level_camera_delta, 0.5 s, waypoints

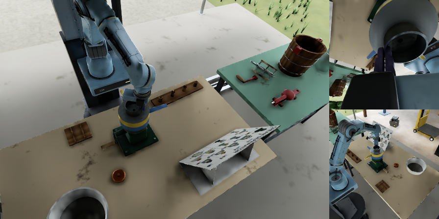R -36 692 521, 0 100 0, -99 0 14, 2. Base. Camera 973, 7 80 59, 100 -9 0

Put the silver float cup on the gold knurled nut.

R500500500500500500515
